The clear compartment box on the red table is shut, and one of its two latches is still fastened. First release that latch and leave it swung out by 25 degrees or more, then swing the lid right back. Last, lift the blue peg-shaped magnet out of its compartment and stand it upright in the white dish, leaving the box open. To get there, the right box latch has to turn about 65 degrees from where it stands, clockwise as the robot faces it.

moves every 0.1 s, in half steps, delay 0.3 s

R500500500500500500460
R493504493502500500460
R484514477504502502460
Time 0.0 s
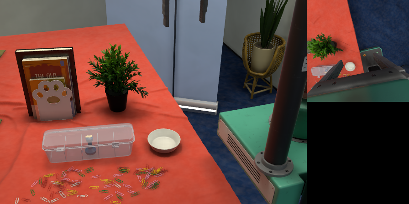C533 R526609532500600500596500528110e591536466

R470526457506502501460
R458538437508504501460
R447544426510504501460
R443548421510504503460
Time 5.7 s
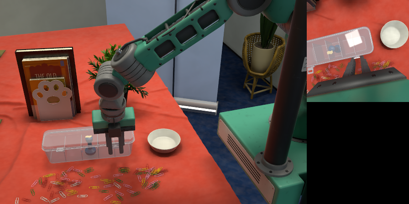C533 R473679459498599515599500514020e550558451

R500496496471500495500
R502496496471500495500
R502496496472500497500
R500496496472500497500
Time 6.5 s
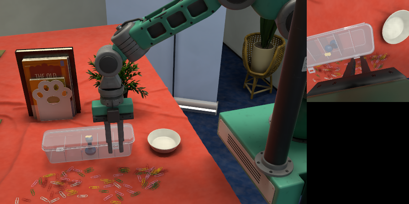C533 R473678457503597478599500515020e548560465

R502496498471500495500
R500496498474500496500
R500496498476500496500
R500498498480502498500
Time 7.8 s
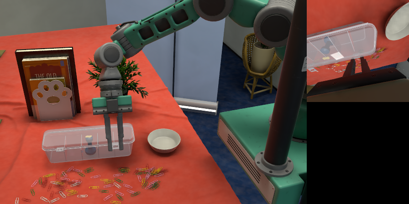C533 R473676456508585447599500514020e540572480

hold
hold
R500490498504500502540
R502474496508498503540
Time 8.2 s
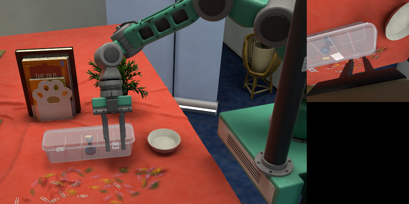C533 R473676456508585447599500514036e540572480

R499454494515494509540
R497440494519488512540
R488442501524474518540
R477458510526458522539
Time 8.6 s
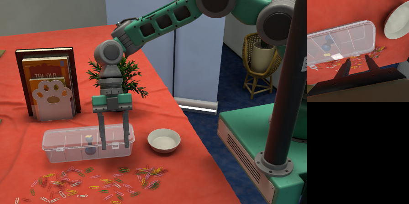C533 R474672456506587452599502516062e543567477

R467478517524446524500
R462490521522442526500
R460494526522438526500
R462498525522438524500
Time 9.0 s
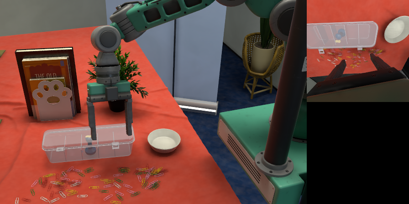C533 R470663457503594467591511541098e548560470

R460500526520438524500
R458502526520438522500
R456506526520436518500
R456510524519436514500
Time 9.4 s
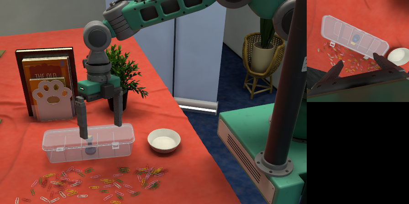C533 R462663462498598481562516576110e548560466

R456512526519436512500
R454514526519434510500
R460514524517442509500
R470512519513456507500
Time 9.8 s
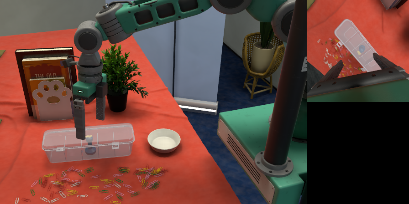C533 R453664467493599491521510597110e544564464

R481506512509472507500
R488504505506486503500
hold
R498500500502498500500
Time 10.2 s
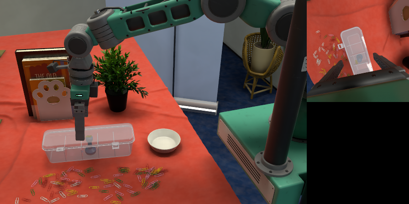C533 R447666471490600497489502599110e541567463

R500500502
hold
hold
hold
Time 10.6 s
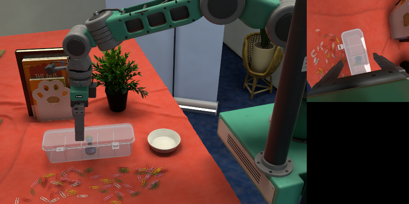C533 R446666471490599499486500599110e541568463

R498514500
R496530500
R494544501
R494544503
R494538505
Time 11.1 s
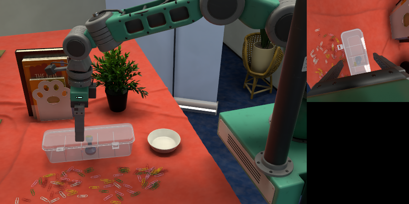C533 R446670471490600499486500599110e540569463

R497530506
R499518508
R499506508
R499496506
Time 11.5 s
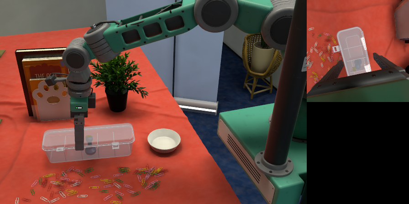C533 R445677472490600499486500599110e537574463

R498490504
R500484504
R500478504
R501468506504500502500
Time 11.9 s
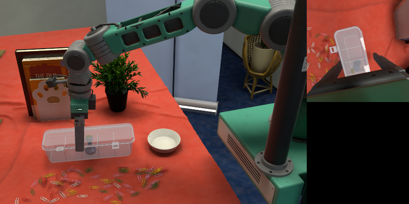C533 R445677473490600499486500599110e537574464

R499458510512500503500
R497448514520500504500
R496442520526500504500
R496442524528500503500
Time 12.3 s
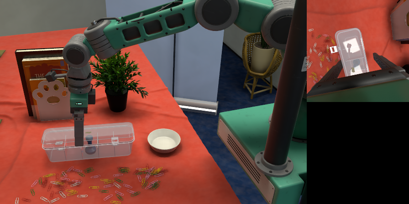C533 R445671475489599502486496599110e539571463

R499444528526502502460
R498454526522502502460
R498464524518500502460
R500476518514500501460
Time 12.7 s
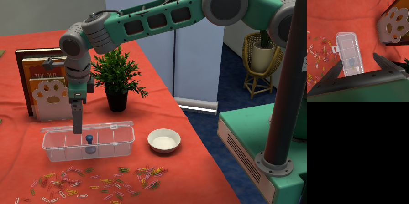C533 R444660479486597519486479597110e541566457

R497484514510500501460
R499492508506500499460
R501498506502500500460
R500500504500500500460
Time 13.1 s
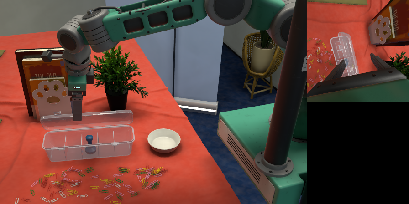C533 R443654483485595528487470594081e541566455

R500500504500500500467
R500500504
R498500504498500500500
R499508506490500499500
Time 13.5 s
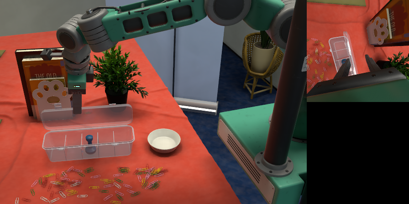C533 R443654484485595529487469594045e541566455

R499516508482500498500
R497520510474500496500
R497520510469500495500
R497520510467500495500
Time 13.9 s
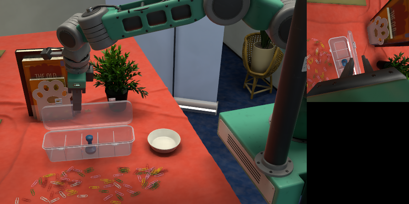C533 R443656485486596523486475596030e540566458

R499522510467500495540
R499518512470500497540
R499514514476500498540
R499510508482500500540
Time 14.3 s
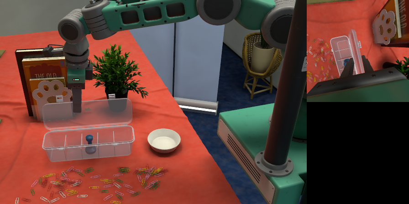C533 R442660487490599503486495599030e538570468

R502508500486500499540
R502506498490500499540
R502508498492500499540
R502510496494500499540
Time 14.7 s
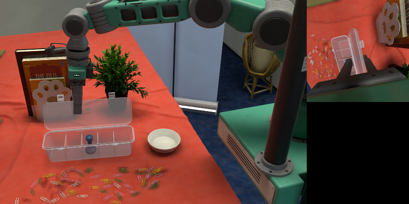C533 R442662488491599490486508599051e537575475

R502510496496500500540
R502512496496500500535
R502512496496500500500
R502514496494500499500
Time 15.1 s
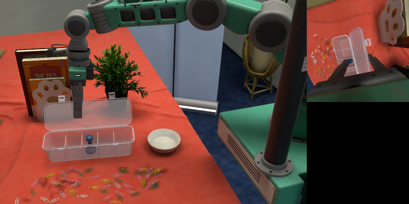C533 R443664488492599486486512598084e536577477

R500512496
R500508498
hold
hold
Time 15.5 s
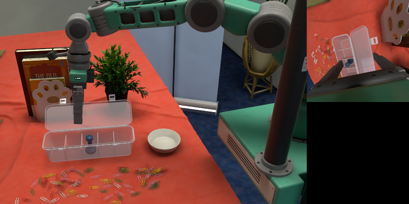C533 R443667487492598483486516598110e535579479

hold
R501514506498500500500
R499526512496500500500
R499534514
R499532508496500500500
